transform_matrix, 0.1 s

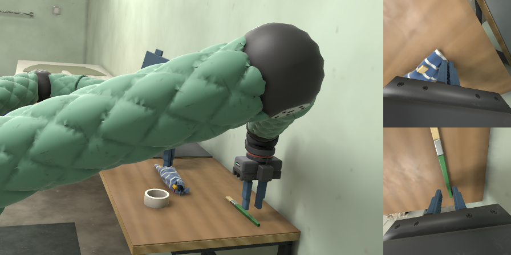R 815 -12 45, 0 0 -100, 100 -4 0, 26. L 741 370 15, -1 0 -100, 87 50 0, 3. Camera 215 -846 476, 43 87 -24, 90 -41 11
right matrix: 0.037 0.999 -0.001 0.815 0.999 -0.037 0.003 -0.012 0.003 -0.001 -1.000 0.045; gripper: 0.026
left matrix: -0.496 0.868 -0.007 0.741 0.868 0.496 0.003 0.370 0.006 -0.004 -1.000 0.015; gripper: 0.003

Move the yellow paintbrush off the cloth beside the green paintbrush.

right matrix: 0.032 1.000 -0.002 0.798 1.000 -0.031 0.002 0.012 0.002 -0.002 -1.000 0.056
left matrix: -0.496 0.869 -0.006 0.741 0.869 0.496 0.005 0.370 0.007 -0.003 -1.000 0.014; gripper: 0.006
